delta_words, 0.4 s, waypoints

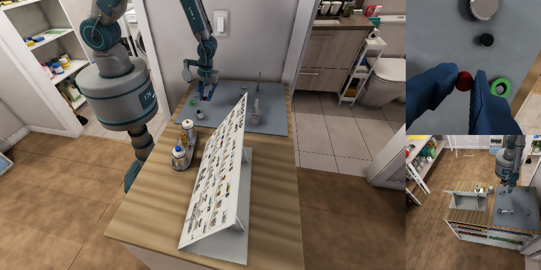R -44 547 823, -16 99 4, -97 -16 19, 20. Base. Camera 615, -6 70 71, 100 8 0

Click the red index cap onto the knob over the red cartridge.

R left 62 up 39 near 144 tipaway 0 close 4
